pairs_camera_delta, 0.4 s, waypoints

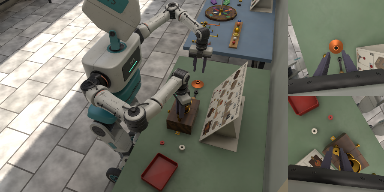R 190 93 1238, 9 70 71, -35 -64 68, 23. L 350 -166 1490, 8 71 70, 92 21 -32, 43. Base. Camera 1093, -8 -70 -71

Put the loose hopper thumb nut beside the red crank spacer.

R: position x=-5 y=-21 z=-23 rotation rx=+0.0 ry=+0.3 rz=+0.3 grip=-10 | L: position x=-17 y=+22 z=-31 rotation rx=+1.8 ry=+15.5 rz=+15.6 grip=-7 | base forward=+0 left=+0 turn_left=+0.0
